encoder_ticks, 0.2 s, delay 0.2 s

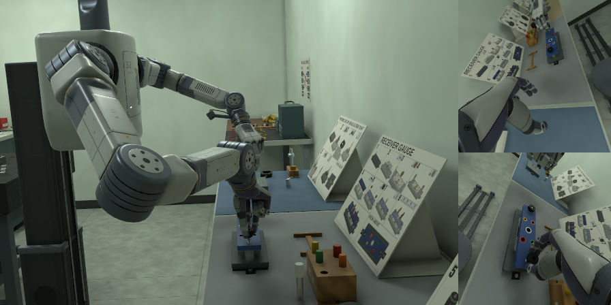R joints 38 49 -67 120 57 -53 -8, 401 -90 96, 1 -1 -100, 34 94 -1, 21, tips 15 28 125, 24 63 126, 7 64 126, -10 43 56, -22 42 51. L joints 77 89 -101 107 119 -46 -66, 410 387 163, 0 0 -100, -43 90 0, 68, tips 15 -5 124, 23 -88 125, 6 -88 125, -10 -40 65, -22 -39 59. Torso joints 839. Base. Camera 394 -1227 475, -3 99 -16, 100 2 -5
2479,2609,1288,3408,2700,1448,1954,21,15,28,125,24,63,126,7,64,126,-10,43,56,-22,42,51,2930,3064,902,3264,3403,1522,1293,68,15,-5,124,23,-88,125,6,-88,125,-10,-40,65,-22,-39,59,839,0,0,2048

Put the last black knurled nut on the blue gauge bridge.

2472,2606,1284,3399,2696,1457,1948,6,16,44,120,23,55,123,6,56,123,-10,43,56,-21,42,51,2930,3064,902,3264,3403,1522,1292,68,15,-5,124,23,-88,125,7,-89,125,-10,-40,65,-21,-39,59,839,0,0,2048
